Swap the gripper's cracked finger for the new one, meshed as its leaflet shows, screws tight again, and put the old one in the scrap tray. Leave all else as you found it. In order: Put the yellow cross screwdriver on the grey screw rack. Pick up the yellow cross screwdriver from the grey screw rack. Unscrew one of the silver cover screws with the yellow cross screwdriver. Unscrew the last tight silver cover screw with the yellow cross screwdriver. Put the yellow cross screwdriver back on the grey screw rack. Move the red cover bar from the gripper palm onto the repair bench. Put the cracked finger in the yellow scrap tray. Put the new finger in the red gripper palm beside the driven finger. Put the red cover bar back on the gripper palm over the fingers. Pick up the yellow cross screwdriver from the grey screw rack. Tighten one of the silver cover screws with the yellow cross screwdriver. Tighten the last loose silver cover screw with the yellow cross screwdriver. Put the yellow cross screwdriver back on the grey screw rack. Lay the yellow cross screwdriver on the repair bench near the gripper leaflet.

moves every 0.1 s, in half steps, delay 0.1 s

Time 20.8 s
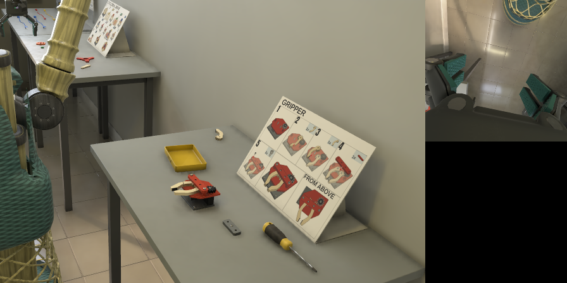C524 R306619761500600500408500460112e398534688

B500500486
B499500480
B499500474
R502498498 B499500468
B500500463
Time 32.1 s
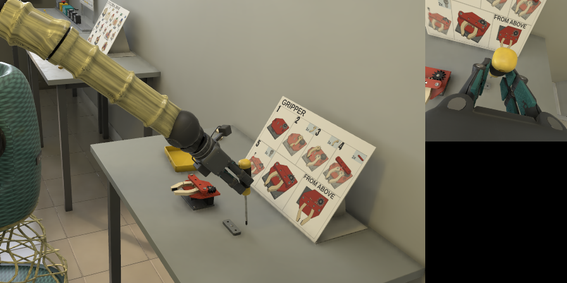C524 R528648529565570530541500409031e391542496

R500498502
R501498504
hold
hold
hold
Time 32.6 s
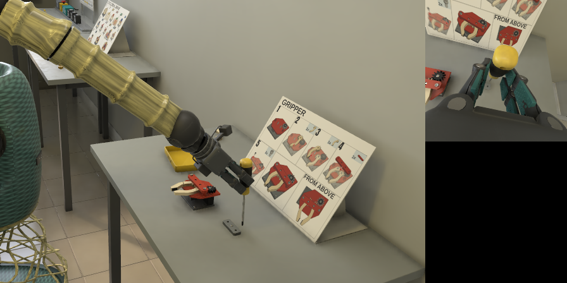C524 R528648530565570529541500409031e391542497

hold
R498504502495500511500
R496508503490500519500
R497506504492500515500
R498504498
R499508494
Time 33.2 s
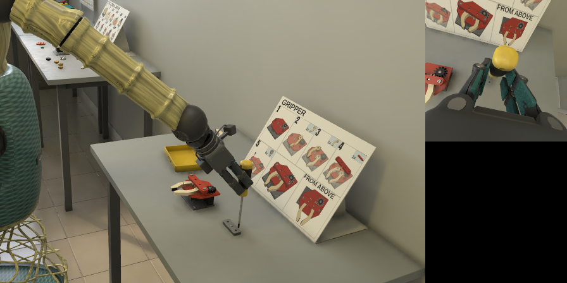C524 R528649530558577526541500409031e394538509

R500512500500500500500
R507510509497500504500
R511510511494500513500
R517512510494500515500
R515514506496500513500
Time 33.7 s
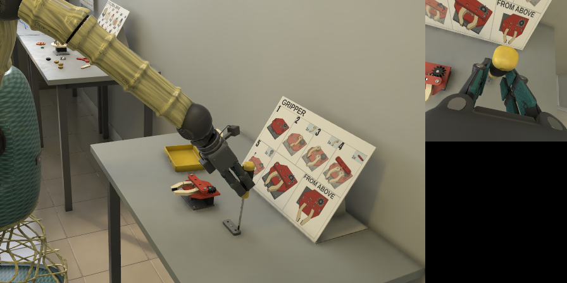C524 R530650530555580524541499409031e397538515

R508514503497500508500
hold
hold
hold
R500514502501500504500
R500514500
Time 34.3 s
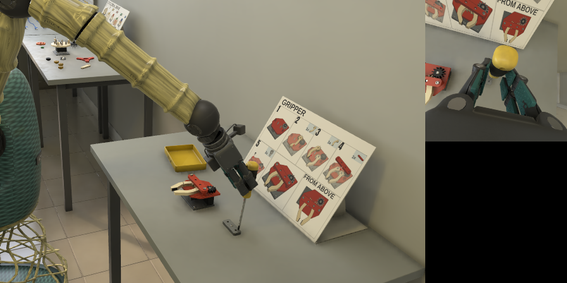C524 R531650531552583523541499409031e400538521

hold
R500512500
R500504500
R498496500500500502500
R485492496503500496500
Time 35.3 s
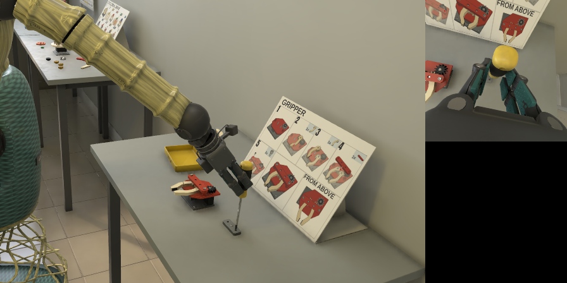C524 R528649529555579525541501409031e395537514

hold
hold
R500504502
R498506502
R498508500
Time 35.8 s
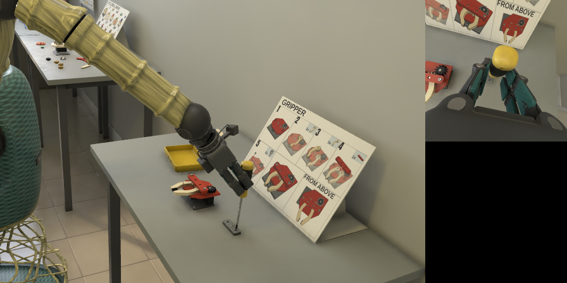C524 R528649530555579525541501409031e395538513

R500508500
R506506503499500504500
R511504507495500511500
R515504508494500513500
R515502508493500511500
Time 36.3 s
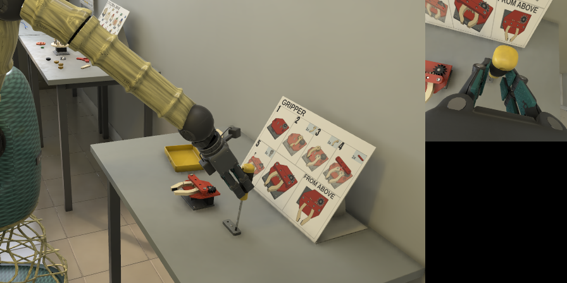C524 R529651530552582525541502409031e399538517

R509502505
R502502502498500500500
hold
R500500502
hold
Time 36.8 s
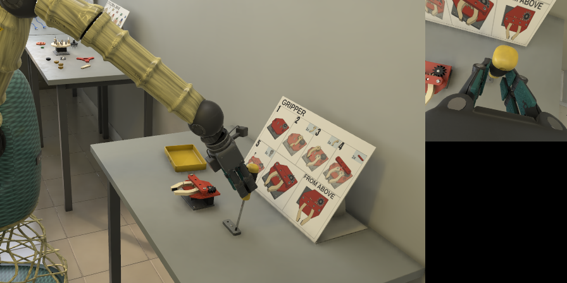C524 R531652531547585522541501409031e402538524

hold
R500500500500500500524
R500500498
hold
hold
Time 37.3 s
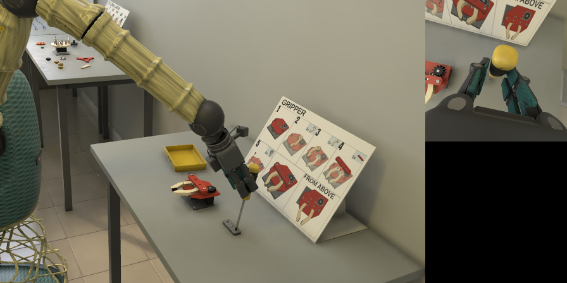C524 R531652531547586522541501409047e402538525

hold
R500500502497500506500
R502498502494500515500
R507496505489500524500
R506496503486500530500
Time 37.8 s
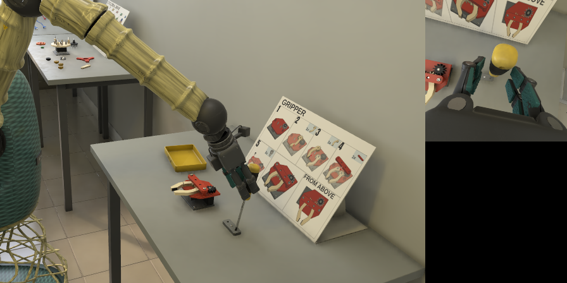C524 R531652531543588520541501409055e404538530

R509496505482500535500e552524590
R509494505481500539500e559534583
R511494505481500539500
R511496505481500539500
R511496507483500537500
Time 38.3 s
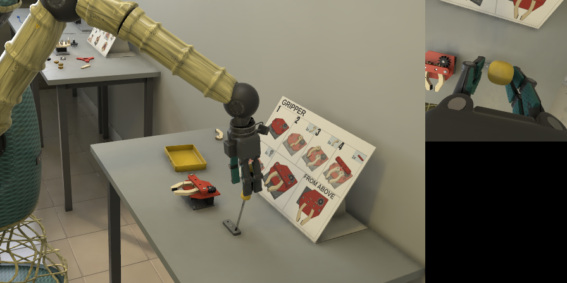C524 R533650532512599506541500409055e418545552

R511496507484500534500
R508498503488500528500
R504500503490500517500
R502500502495500509500
R500498500
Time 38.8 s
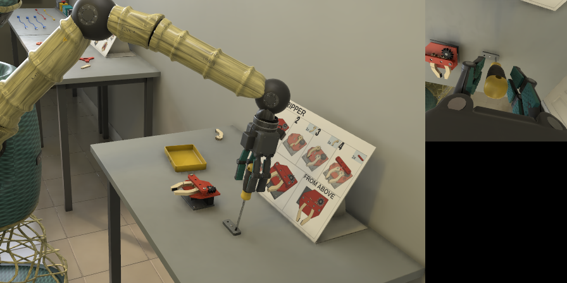C524 R536649533485599493541500409055e432557562

hold
hold
R498498500500500500460
R498498498500500500460
R500500498500500500460
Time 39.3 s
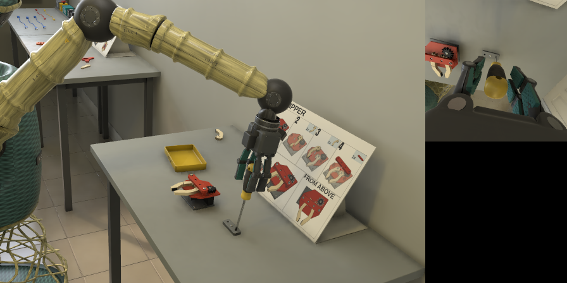C524 R536649533483598492541500409055e433558562

R500500500500500500460
hold
hold
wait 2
R502490502
R502478502
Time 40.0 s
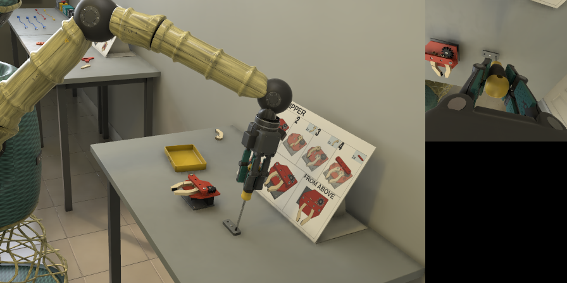C524 R536649533483598492541500409031e433558562

R503462504
R495452507
R473444524503492496500
R445440544507484491500e423438510
R415444562509476489500e393422516
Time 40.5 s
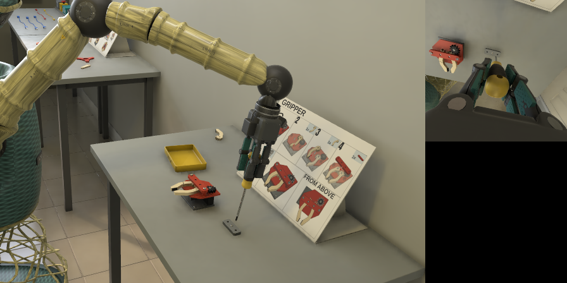C524 R534640535485599493543501410031e428553563

R401458574508472487500e377420518
R405468573508472487500
R416474566509476489500
R444490546507484493500
R473508524504490497500
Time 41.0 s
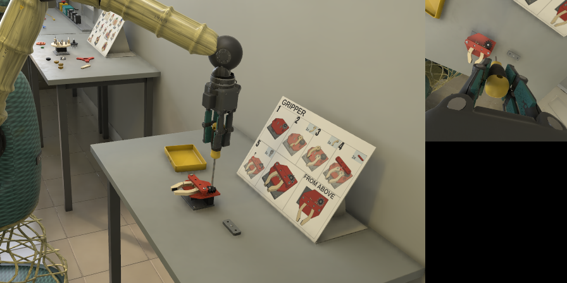C524 R510629553499600498563499423031e397534568

R493512509
hold
hold
hold
hold
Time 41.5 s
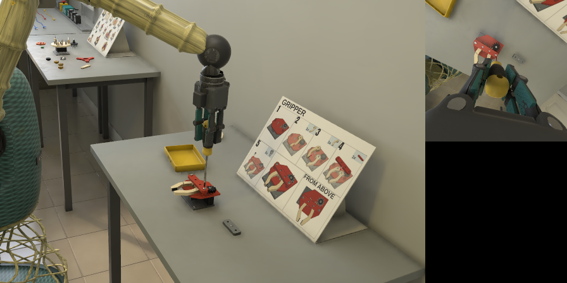C524 R506630556500600500567500425031e393533568

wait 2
R501502504
R501504506
R501510504
R500514502500496500500
R500510500500470500500
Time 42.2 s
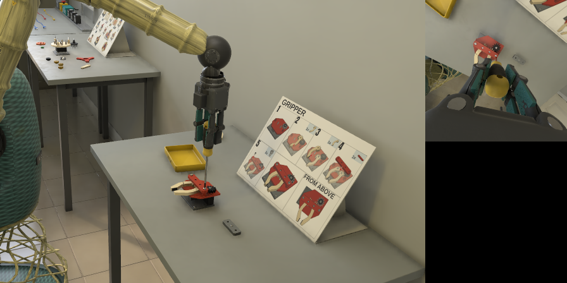C524 R507631557500600500567500425031e394533568

R500504500500442500500
R502506498500414500500e502494411
R502506498502394500500
R502504498502384502500
R502504500502382500500
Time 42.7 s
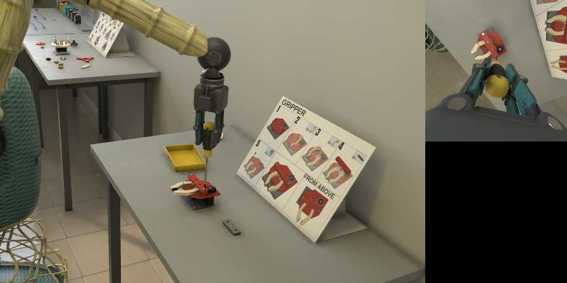C524 R507632557500600499597499478031e394532552

R502506502500384500500e517516387
R502506502500384500500
R502502500502384502500
R500502500502384502500e523534396
R498502500500384500500
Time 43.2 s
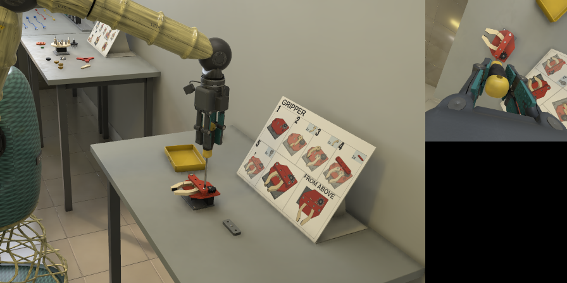C524 R507632558500600499564500577031e398536524

R498502500502384500500e524544404
R498502500500384500500
R498502500502384500500e527550418
R498502498502384500500
R498502498500384502500e529556430
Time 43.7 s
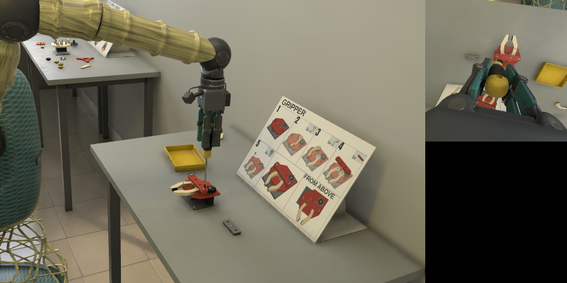C524 R507632558501600499461501592031e404547500

R500502498500384502500
R500502500500384502500
R500502500500386502500e528550452
R500502502502390500500
R500502502502390502500
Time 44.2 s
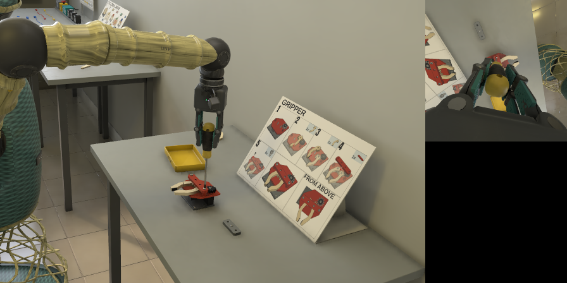C524 R507632557501600499402501517031e412561485

R500502502500390502500e526548466
R500502502500390500500
R500502500500392502500
R498502498500404502500e517540478
R498502498500420500500
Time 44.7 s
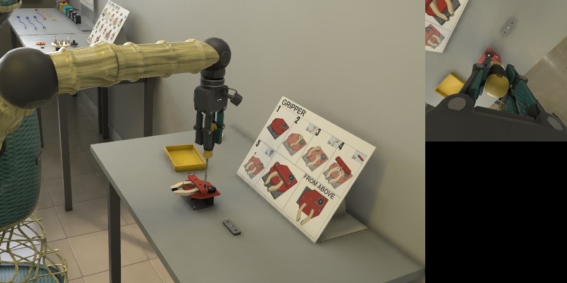C524 R507632557501600500444500417031e418572477

R498502498500448500500
R500502500498480502500
hold
hold
R500494500
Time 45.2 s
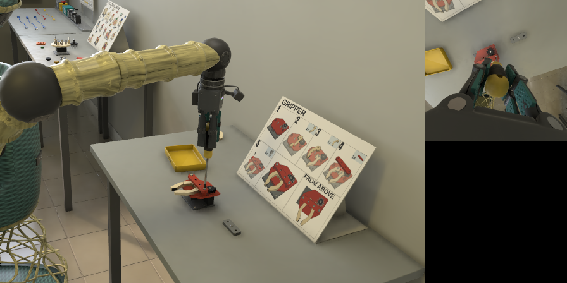C524 R507632557500600501481501402031e420577474

R500488502498506500500
R502488502498528500500
R500492502500556500500e491482509
R500496502500582500500e488474514
R500498500500600500500
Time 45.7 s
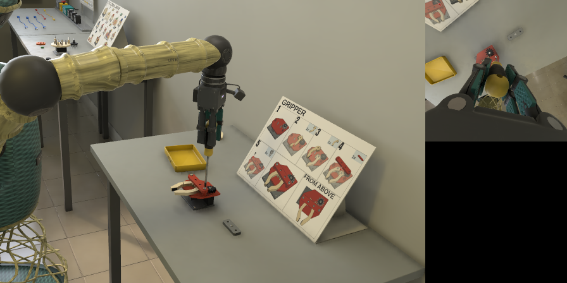C524 R507630557500600500460500408031e419574476

R498498500500606500500
R496496501500606500500e477462523
R498498498500608500500
R497500496500612500500
R496498501500612500500e472454536
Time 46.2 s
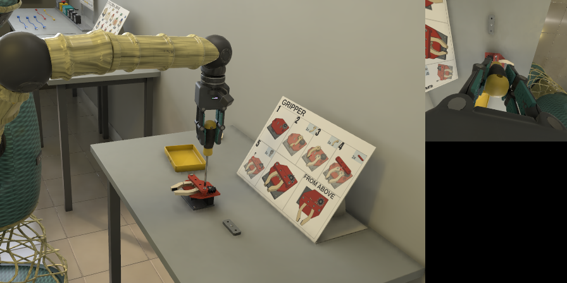C524 R507630557500600501401500483031e413564482

R496496503500612500500
R498498500498612500500e474452548
R498498500498612500500
R496498503500612500500
R497498504500612500500e472454564
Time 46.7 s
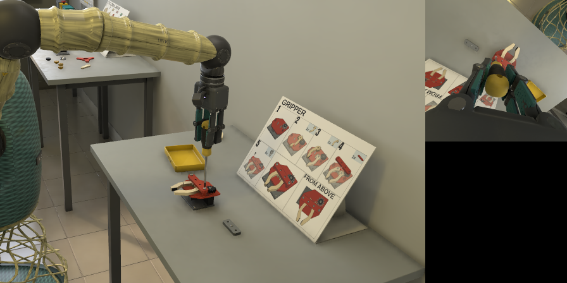C524 R507630557500600500438500578031e406551495

R498498502500612500500
R500498502500614500500
R499498504500614500500e477458586
R499498506498612500500
R500500502498610500500e482470593
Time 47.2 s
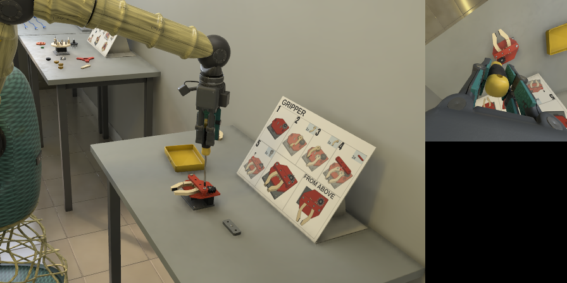C524 R506630558500600501540499592031e398538515

R502498502500612500500
R500498502500612500500
R502498502500610500500e489484602
R502498502498596500500
R502500500498576500500e495496571
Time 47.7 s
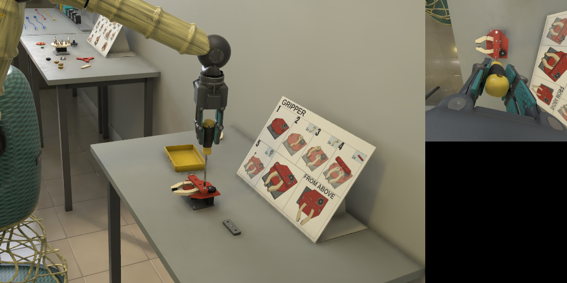C524 R507630558500600500600500510031e394532542

R500506502500546498500
R500514500
R500512500500480500500
R500506502500448500500
R498504500500420500500
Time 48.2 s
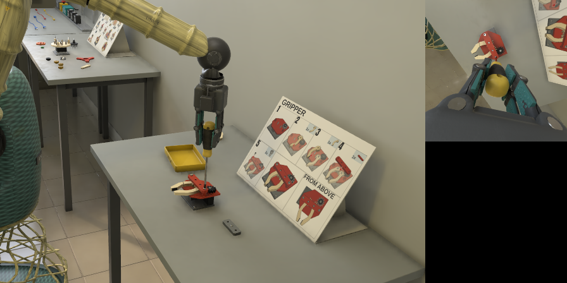C524 R507632558501600500597499475031e394532551

R498504498500398500500e509512400
R498504498500388500500
R498504498500386502500e518524389
R497504496500386502500
R499504494500386502500
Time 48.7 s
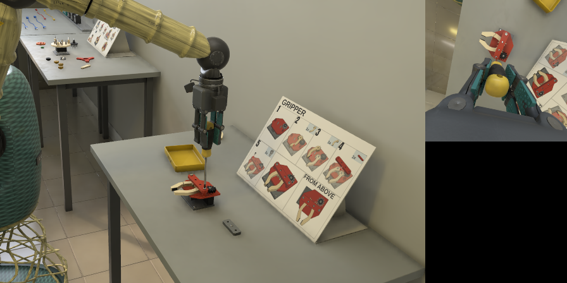C524 R506632558501600499576500565031e397535527

R501504496500386500500e526542404
R502504498500386500500
R502504498500386500500
R502504498502384500500e530552419
R502504500502384502500
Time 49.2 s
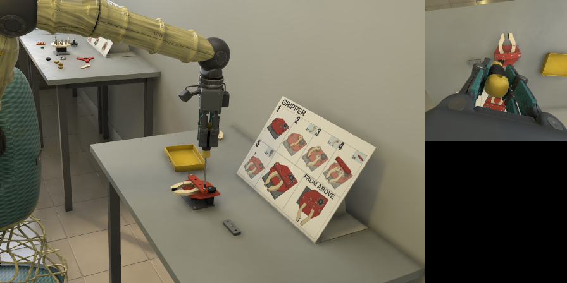C524 R506632558501600499480501598031e403545503

R504504499502386502500e531556431
R502504502502386500500
R500504502502386500500e529556444
R500504502502386502500
R502504502500384502500
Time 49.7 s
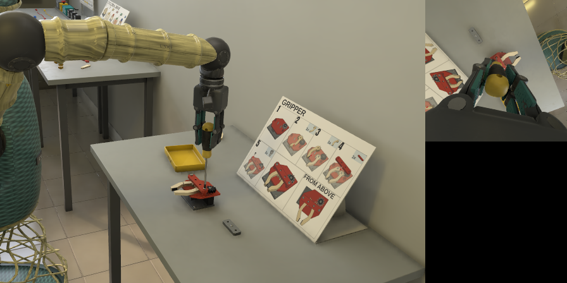C524 R507632557501600499404501529031e410558487

R500504502500386502500e527552460
R498504502502390502500
R498504502502392502500
R498504500500392502500e522544471
R498504500500402502500
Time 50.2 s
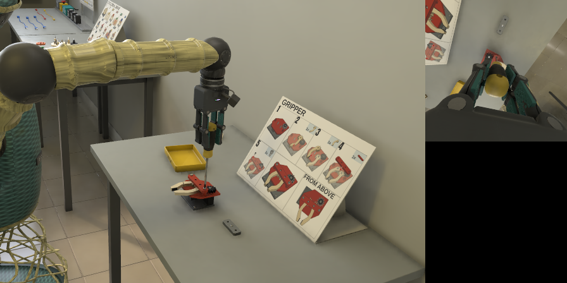C524 R507632558501600500427501432031e417570478

R500504498500418502500
R500504498500446502500
R500504500500476502500
hold
hold
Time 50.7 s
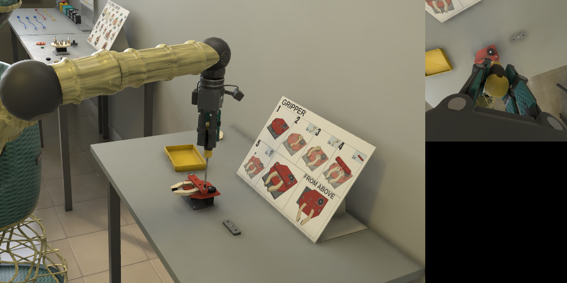C524 R507632558501600500480501402031e420577474

R500496500
R502488500498504500500
R502488502498528500500e499492508
R500492502500556500500
R500498498500582500500
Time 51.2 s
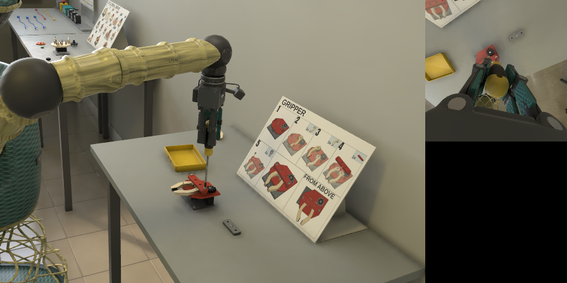C524 R507630558500600500466500406031e420576475

R500496498500600500500
R500498502500606500500e481464521
R500498500500606498500
R497500496500608500500
R496498499500612500500e474458530
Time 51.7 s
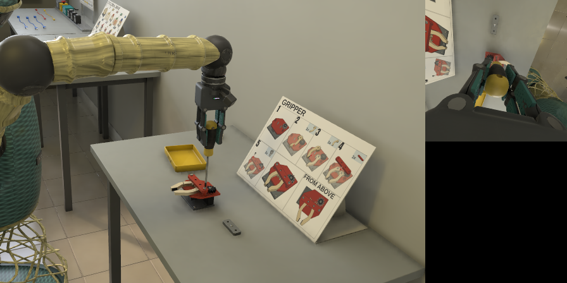C524 R507630557500600500404500473031e415566481

R496496501500612500500
R498498500500612500500
R498498500500612500500e474452548
R496498503498612500500
R498498502500612500500e473452558
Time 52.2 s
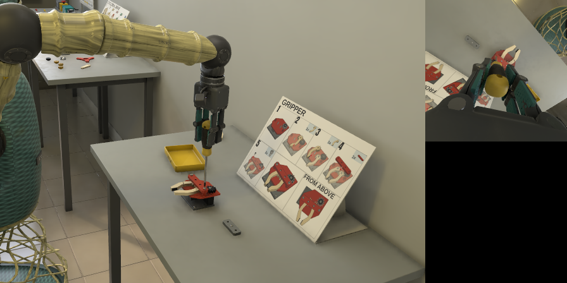C524 R507630557500600501423500564031e407554491

R498498502500612500500
R496498503500612500500e473454570
R498498502498612500500
R499498504500612500500e475458584
R499498504500612500500
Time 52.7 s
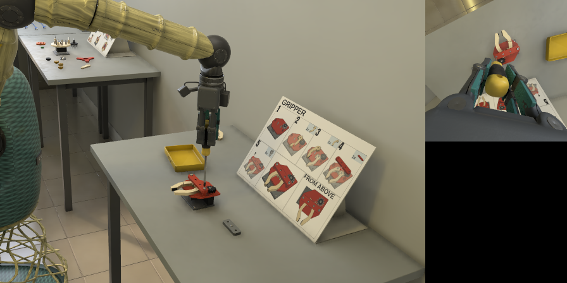C524 R506630557500600500529500596031e400541510

R500498502500612500500e480468591
R500498502498612500500
R500500502498612500500e485478601
R503498504500612500500
R502498502500596500500
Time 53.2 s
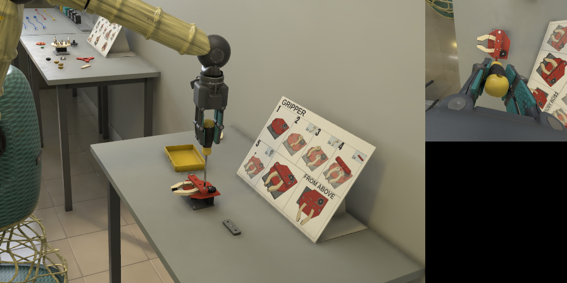C524 R507630558500600500598500520031e395533536

R500500502498576500500
R500506502498546498500e497500541
R498514500
R498512498502480500500
R500504500502448500500
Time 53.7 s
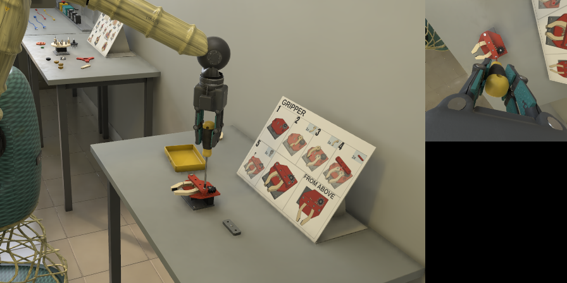C524 R507632558501600499597499475031e394532551

R500504500500418500500
R500504500500398502500
R500504498500388502500e516518393
R499504496500386500500
R499504496502384500500e520532390
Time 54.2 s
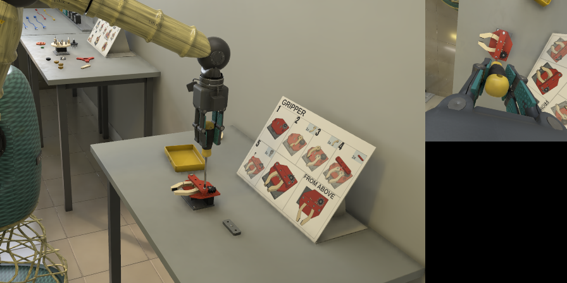C524 R506632558500600499588500547031e396534532

R499504496500384500500
R501504496500386500500e526542404
R502504498500386500500
R502504498500384502500
R502504500500384502500e532554421
